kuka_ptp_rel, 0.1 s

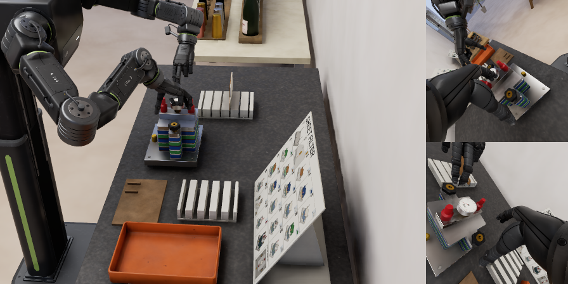R joints 57 49 -72 130 39 -75 55, 440 -95 1017, 0 0 -100, 91 40 0, 81, tips 13 -11 103, 20 89 104, 5 89 105, -9 33 56, -18 32 52. L joints 54 44 -59 107 93 -74 -46, 440 95 1017, 0 0 -100, 14 99 0, 81, tips 13 11 103, 20 -89 104, 5 -89 105, -8 -34 55, -18 -33 50. Torso joints 821. Base. Camera 698 -1558 1882, -8 83 -56, 100 8 -1

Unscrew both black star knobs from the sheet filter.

R: PTP_REL {A1 -0.57, A2 -0.25, A3 -0.50, A4 -0.50, A5 -0.74, A6 0.84, A7 -0.39}
R: GRIP(69.3)
R: SET_thumb({thumb_x 0.0, thumb_y 4.6, thumb_z 0.0})
R: SET_index({index_x 0.0, index_y -5.1, index_z 0.2})
R: SET_middle({middle_x 0.0, middle_y -4.8, middle_z 0.0})
L: PTP_REL {A1 0.36, A2 0.30, A3 -1.78, A4 0.30, A5 -0.75, A6 2.28, A7 1.17}
L: GRIP(69.1)
L: SET_thumb({thumb_x 0.0, thumb_y -4.8, thumb_z 0.1})
L: SET_index({index_x 0.0, index_y 5.1, index_z 0.2})
L: SET_middle({middle_x 0.0, middle_y 4.8, middle_z 0.0})
